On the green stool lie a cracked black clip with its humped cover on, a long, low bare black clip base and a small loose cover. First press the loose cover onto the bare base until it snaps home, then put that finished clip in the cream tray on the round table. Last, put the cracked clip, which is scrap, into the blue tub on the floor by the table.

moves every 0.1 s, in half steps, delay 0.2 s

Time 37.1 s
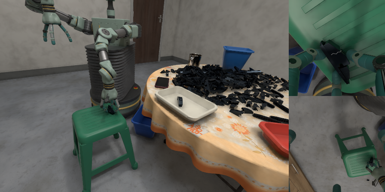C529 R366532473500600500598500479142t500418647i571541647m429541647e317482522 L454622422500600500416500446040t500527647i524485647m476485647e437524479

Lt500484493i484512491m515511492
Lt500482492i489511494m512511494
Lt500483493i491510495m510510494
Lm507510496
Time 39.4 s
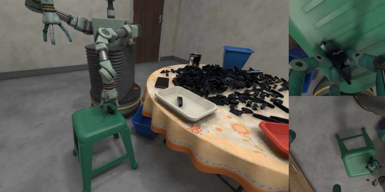C529 R366532473500600500598500479142t500418647i571541647m429541647e317482522 L454622422500600500416500446021t500527647i508489642m491489642e437524479

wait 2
Li501513496m499512497
hold
Lt500481492i501513497
Lm499512498
Lm498512498
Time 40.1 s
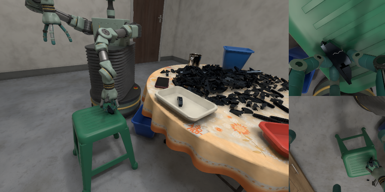C529 R366532473500600500598500479142t500418647i571541647m429541647e317482522 L454622422500600500416500446021t500528647i509489641m491489642e437524479

Li501513497
hold
Li502513497
hold
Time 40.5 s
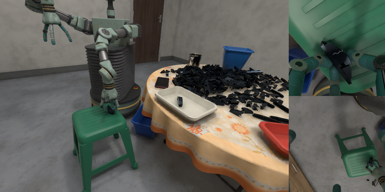C529 R366532473500600500598500479142t500418647i571541647m429541647e317482522 L454622422500600500416500446022t500528647i509489641m490489642e437524479

hold
Li502513498m498512498
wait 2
Li502514498m497512498
hold
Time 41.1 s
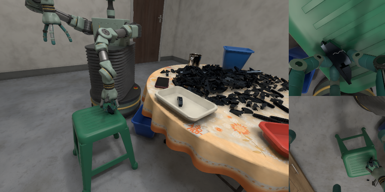C529 R366532473500600500598500479142t500418647i571541647m429541647e317482522 L454622422500600500416500446022t500528647i509489642m490490642e437524479

hold
Li503514497
hold
hold
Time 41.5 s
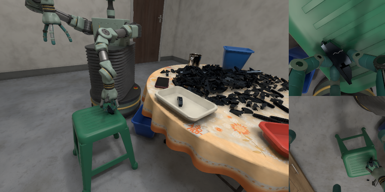C529 R366532473500600500598500479142t500418647i571541647m429541647e317482522 L454622422500600500416500446021t500528647i509490642m490490642e437524479

Li503513498m497512499
hold
L502492501
L502484501m497512498
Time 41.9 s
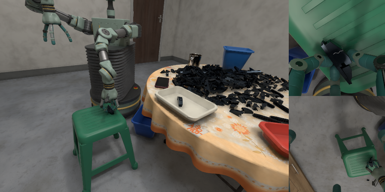C529 R366532473500600500598500479142t500418647i571541647m429541647e317482522 L454622422500600500416500446022t500528647i509490642m490490642e437524479

L502472501
L500462503
L500452503
L500450500
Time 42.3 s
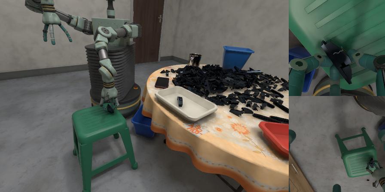C529 R366532473500600500598500479142t500418647i571541647m429541647e317482522 L454619422500600500416500446022t500528647i509490642m490490642e437523479

L502464501
L502482501
Lt500480491
hold
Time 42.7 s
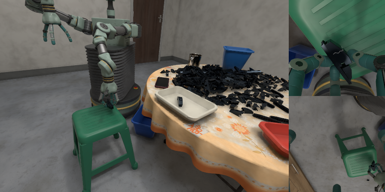C529 R366532473500600500598500479142t500418647i571541647m429541647e317482522 L454612422500600500416500446022t500528647i509490642m490490642e435517480

hold
hold
hold
hold
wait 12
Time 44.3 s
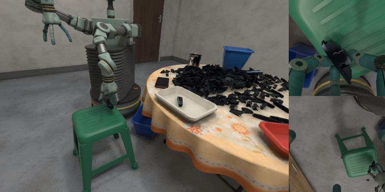C529 R366532473500600500598500479142t500418647i571541647m429541647e317482522 L454611422500600500416500446022t500528647i509490642m490490642e435517480

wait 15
L521492523501502498500
L543488546502502497500e498466503
L566486573504504495500t500479491m496512498e502448501
L576492586503504492500e504450501
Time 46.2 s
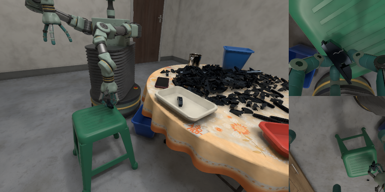C529 R366532473500600500598500479142t500418647i571541647m429541647e317482522 L455611422501600500416500446022t500528647i509490642m490490642e435516480

L581506592503504492500e506470499
L580522594504504491500
L577542591506504492500i503513498
L569558588504504491500
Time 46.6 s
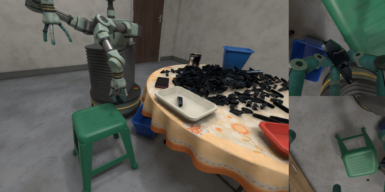C529 R366532473500600500598500479142t500418647i571541647m429541647e317482522 L468610437505600501415505448022t500528647i509490642m490490642e435506481

L561576579504504491500
L551588572504504491500
L544598565504504491500
L539604561503504492500
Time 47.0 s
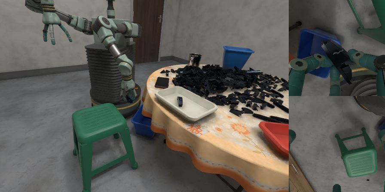C529 R366532473500600500598500479142t500418647i571541647m429541647e317482522 L482621453510599504414511450022t500528647i509490642m490490642e437510479

L535606558503504492500
L536606556503504492500e523600502
L537606554503504492500e523602509
L537606554502504494500
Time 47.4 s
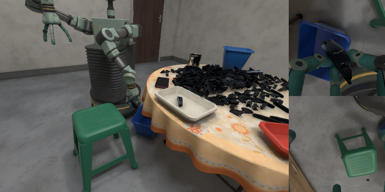C529 R366532473500600500598500479142t500418647i571541647m429541647e317482522 L490640465516599506413517453022t500528647i509490642m490490642e441527477

L537606554502504494500e511620535
L540606554500504493500e511622545
L540606554e516624556
L541606552e535612550
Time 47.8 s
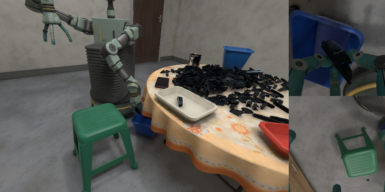C529 R366532473500600500598500479142t500418647i571541647m429541647e317482522 L497661475520598508413522456022t500528647i509490642m490490642e445547480

L541606552e554600542
L542606551e566590539
L544604552e580582536
L547602552e590576539
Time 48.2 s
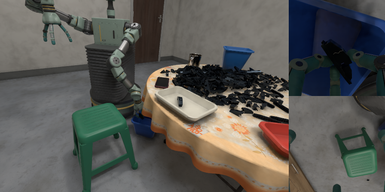C529 R366532473500600500598500479142t500418647i571541647m429541647e317482522 L505681485522597508413524457022t500528647i509490642m490490642e451568489

L544598548e592576547
L542594544e581580569
L536582539e566578583
L531570532e559570588
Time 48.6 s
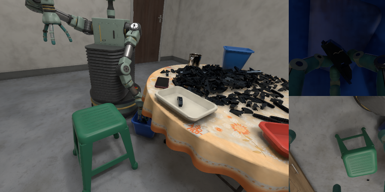C529 R366532473500600500598500479142t500418647i571541647m429541647e317482522 L513701494523597508413524457022t500528647i509490642m490490642e467583497

L521554525e555554580
L515540521e551540565
L508522513e535522540
Le517510517
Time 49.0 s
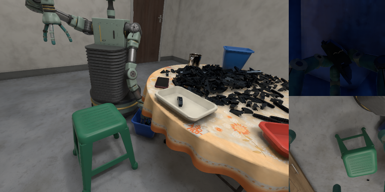C529 R366532473500600500598500479142t500418647i571541647m429541647e317482522 L519716500523597508413524457022t500528647i509490642m490490642e478596512

hold
hold
hold
hold
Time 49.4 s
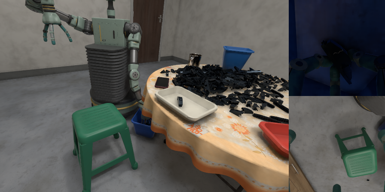C529 R366532473500600500598500479142t500418647i571541647m429541647e317482522 L520719502522597508413524457022t500528647i509490642m490490642e483599517

hold
hold
L500496500
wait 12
L500496500
hold
hold
hold
hold
hold
hold
hold
hold
Lm496512499
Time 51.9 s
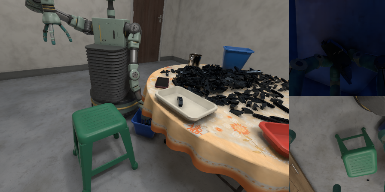C529 R366532473500600500598500479142t500418647i571541647m429541647e317482522 L520719502522597508413524457022t500528647i509490642m490490642e483599517

hold
hold
hold
Lm497512498
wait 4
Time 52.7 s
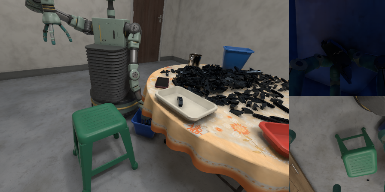C529 R366532473500600500598500479142t500418647i571541647m429541647e317482522 L520719502522597508413524457022t500528647i509490642m490490642e483599517

Li504513498
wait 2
Le497506510
Le495510516
Le493512522
Le496512522
Le498510523
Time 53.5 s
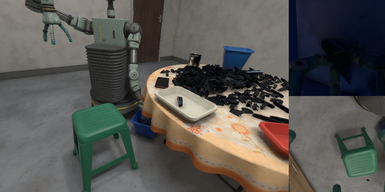C529 R366532473500600500598500479142t500418647i571541647m429541647e317482522 L520719501522597508413524457022t500528647i510490642m490490642e482599518

Le501510523
Le501510523
Le503510522
Le505510524
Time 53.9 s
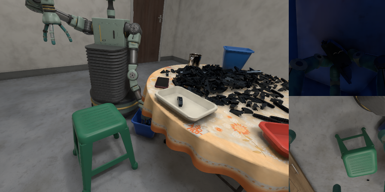C529 R366532473500600500598500479142t500418647i571541647m429541647e317482522 L520719502522597508413524457022t500528647i510490642m490490642e481601522

Le508510523
Le511508523
Le512508521
Le515508521
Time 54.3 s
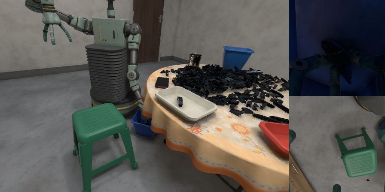C529 R366532473500600500598500479142t500418647i571541647m429541647e317482522 L520719502522597508413524457022t500528647i510490642m490490642e482603527

Le516508519
Le517506517
Le520506517
Le520504517
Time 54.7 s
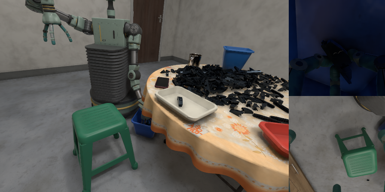C529 R366532473500600500598500479142t500418647i571541647m429541647e317482522 L520719502522597508413524457022t500528647i510490642m490490642e484604531

Le521504515
Li502510498m498510498e521504513
Lt500490496i500503499m500503499
L500500500t500501500i501500500m499500500
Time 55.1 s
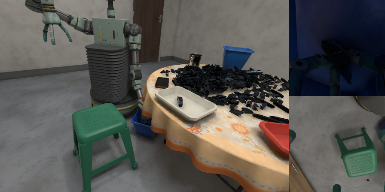C529 R366532473500600500598500479142t500418647i571541647m429541647e317482522 L520719502523597508413524457022t500528647i510490642m490490642e488605534

Lt500502500i502500500m498500500
L500498500t500503500i503499500m497499500
L500494500t500503500i504499501m496499501
L500492500t500508500i514494503m486494503
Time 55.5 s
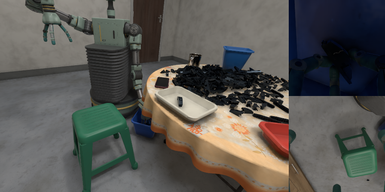C529 R366532473500600500598500479142t500418647i571541647m429541647e317482522 L520719502522597508413524457025t500531647i510489642m489489642e489605535

L495486496t500511500i519493504m482493504
L490478490t500507500i517494503m483493503
L483462483t500501500i512496502m489496502e485508531
L478446476m494498501e489510542
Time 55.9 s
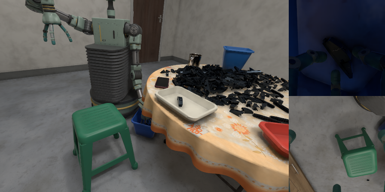C529 R366532473500600500598500479142t500418647i571541647m429541647e317482522 L520717501522597508413523457051t500540647i524483645m475483645e488606537

L472430470e496508549
L464416461e498508540
L459404455i501500500m499500500e504504532
L456396452e500502517
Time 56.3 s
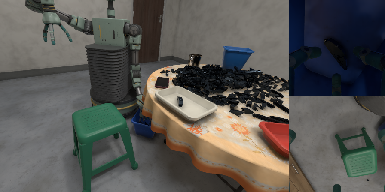C529 R366532473500600500598500479142t500418647i571541647m429541647e317482522 L516707496523597508413524457061t500540647i533481646m467481647e486607544

L456392452e496500502
L455390450e493500490
L456390448
L459390448
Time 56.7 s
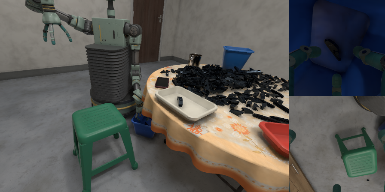C529 R366532473500600500598500479142t500418647i571541647m429541647e317482522 L507688488522597507413523457062t500539647i533481646m467481647e485608549

L470414460
L485452477
hold
hold
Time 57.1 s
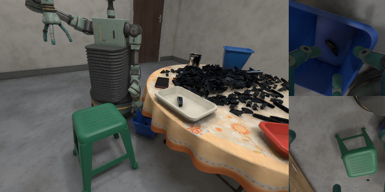C529 R366532473500600500598500479142t500418647i571541647m429541647e317482522 L500670479522597507413523457062t500539647i533481646m467481647e485607546

hold
hold
hold
hold
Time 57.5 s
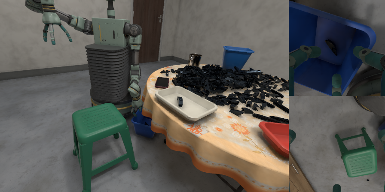C529 R366532473500600500598500479142t500418647i571541647m429541647e317482522 L500670479522597508413523457062t500539647i533481646m467481647e485607545

hold
hold
hold
hold
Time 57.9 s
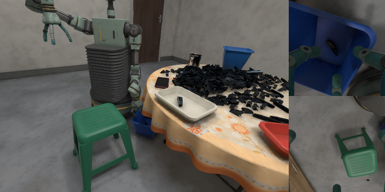C529 R366532473500600500598500479142t500418647i571541647m429541647e317482522 L500670479522597508413523457062t500539647i533481646m467481647e485607544

hold
hold
hold
hold
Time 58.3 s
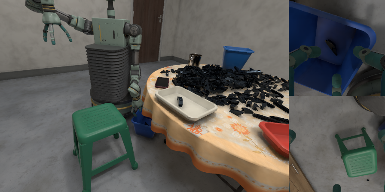C529 R366532473500600500598500479142t500418647i571541647m429541647e317482522 L500670479522597508413523457062t500539647i533481646m467481647e485607544

done
